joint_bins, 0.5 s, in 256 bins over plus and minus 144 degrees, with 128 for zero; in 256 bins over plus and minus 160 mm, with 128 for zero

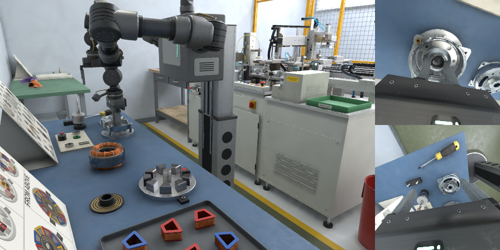R joints 121 39 -119 126 -69 14 83, 439 -271 200, 0 0 -100, -100 0 0, 110. L joints 98 -3 -119 109 -59 -2 27, 404 19 45, 0 0 -100, 13 -99 0, 30. Torso joints 795. Base. Camera 595 1175 390, -40 -87 -30, -91 42 -1

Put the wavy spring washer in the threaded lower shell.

128 128 128 128 128 128 128 255 128 128 128 128 128 128 128 105 128 128 128 128
